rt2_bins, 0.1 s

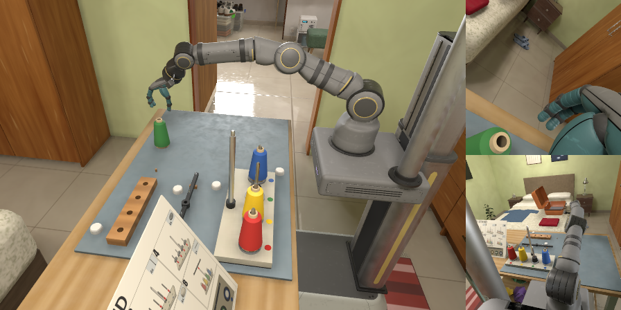R 717 -40 163, -1 0 -100, 95 -31 0, 55, tips 13 5 104, 18 73 106, 3 73 105. Base. Camera 373 889 662, 7 -80 -59, -99 -11 3

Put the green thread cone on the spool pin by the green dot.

0 128 128 128 128 128 128 78 128 128 128 128 128 128 128 128 128 128 128 128
